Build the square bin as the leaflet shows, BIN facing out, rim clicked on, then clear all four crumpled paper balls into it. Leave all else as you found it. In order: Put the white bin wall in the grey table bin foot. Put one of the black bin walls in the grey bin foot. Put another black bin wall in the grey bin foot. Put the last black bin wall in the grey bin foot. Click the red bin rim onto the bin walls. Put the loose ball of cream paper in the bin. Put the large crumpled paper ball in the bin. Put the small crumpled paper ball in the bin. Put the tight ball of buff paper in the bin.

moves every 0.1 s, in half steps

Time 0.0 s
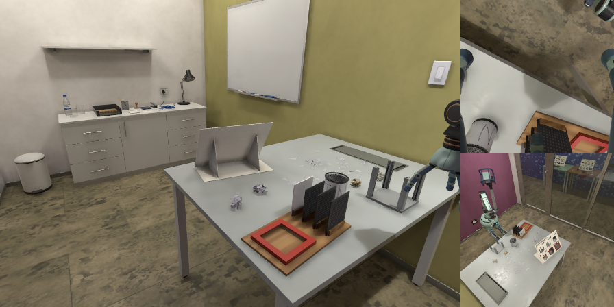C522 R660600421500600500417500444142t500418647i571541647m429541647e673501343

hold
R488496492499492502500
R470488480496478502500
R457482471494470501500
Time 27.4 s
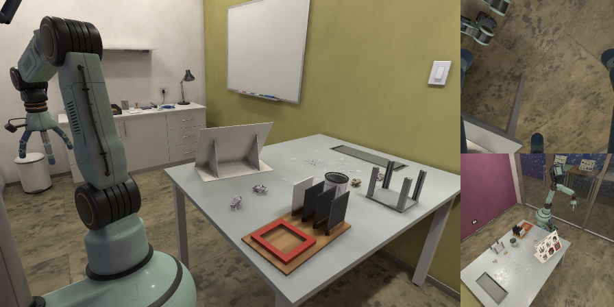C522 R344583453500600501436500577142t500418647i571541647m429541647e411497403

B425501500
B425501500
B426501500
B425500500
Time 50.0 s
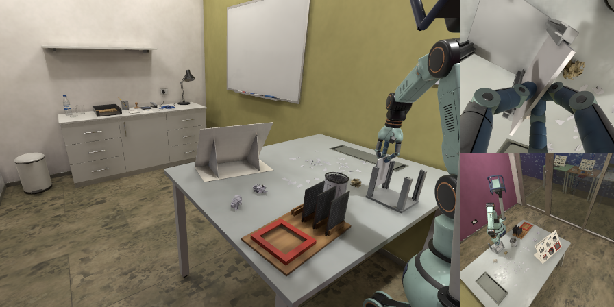C522 R669609509499600501443499582000t500491646i504504645m495504645e653503435

R500528500
R502524501
R500518500
R500514500
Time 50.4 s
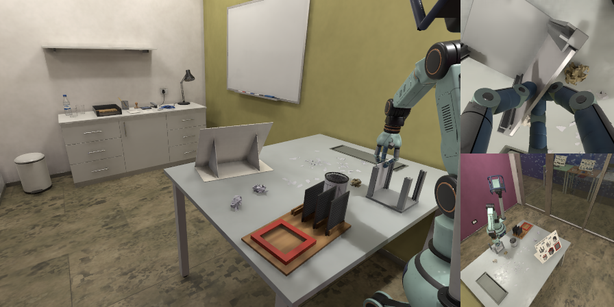C522 R669614509499600501443499582000t500491646i504504645m495504645e654504438

R500510500
R500508500
R502506501
R502504501
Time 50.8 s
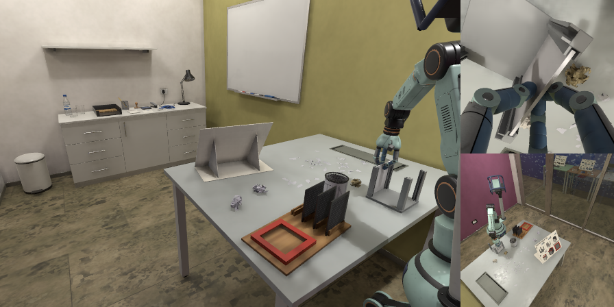C522 R669616509499600501443499582000t500491646i504504645m495504645e654504439

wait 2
R500504500t500516491i481488485m519488486
Rt500499500i499500500m501500500
Rt500498500i502501500m498501500
Rt500496500i503502500m497502500
Rt500490500i510505500m492504500
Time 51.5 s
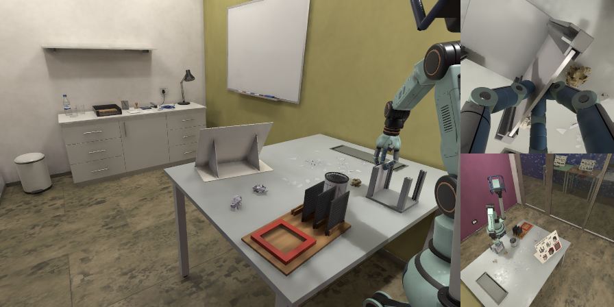C522 R669616509499600501443499582005t500488646i507506646m492506645e654504439

Rt500488500i511505500m491504500
Rt500493500i510504501m492503501
Rm495502501
Rm497501501
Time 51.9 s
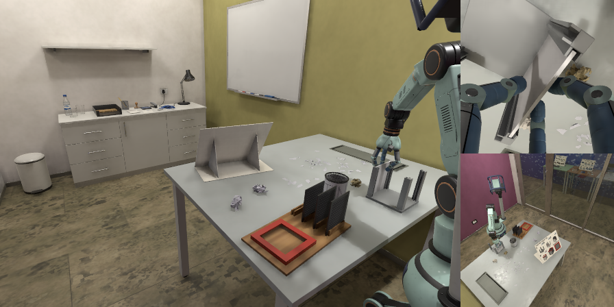C522 R669617509499600501443499582025t500478646i517511646m484510646e654505439

Ri501500500
hold
hold
R500490500
R500478500
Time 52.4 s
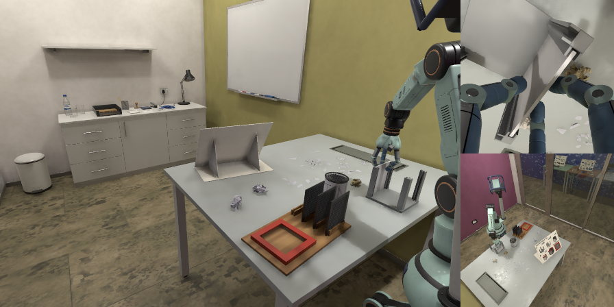C522 R669616509499600501443499582026t500478646i518511646m482510646e654504439

R500466500
R500456500
R498446496
R491442492
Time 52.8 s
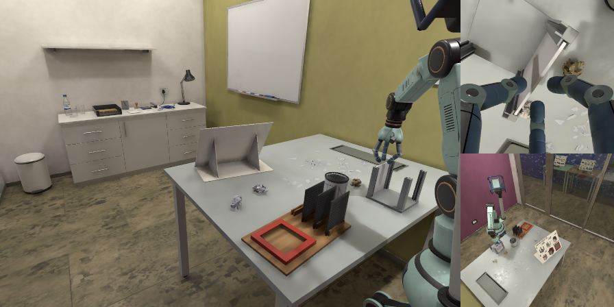C522 R669606509499600501443498582026t500478646i518511646m482510646e653502434

R472454474
R452470456500498500500
R438486442
R431494437498498499500
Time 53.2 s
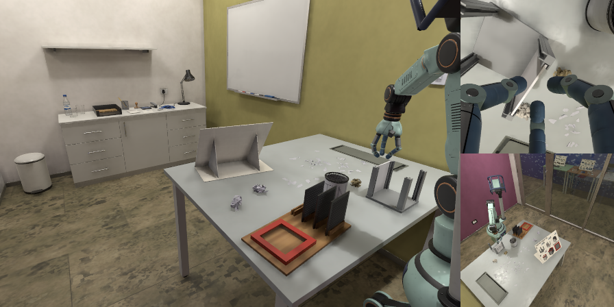C522 R660599500499600502442498582026t500478646i518511646m482510646e650498422

R428496438497498501500
R427498437499498502500
R426500434499498502500
R428502435499496502500
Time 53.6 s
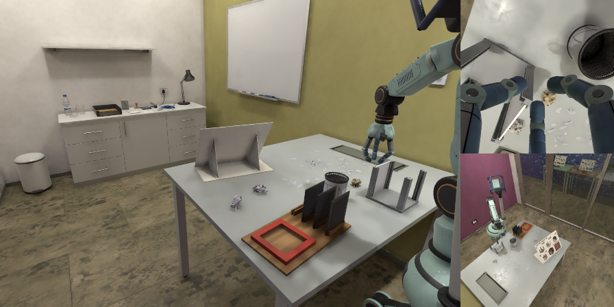C522 R644598486500600502441499581026t500478646i518511646m482510646e650496408

R425502436
R425500436
R426500434497498501500
R426500431
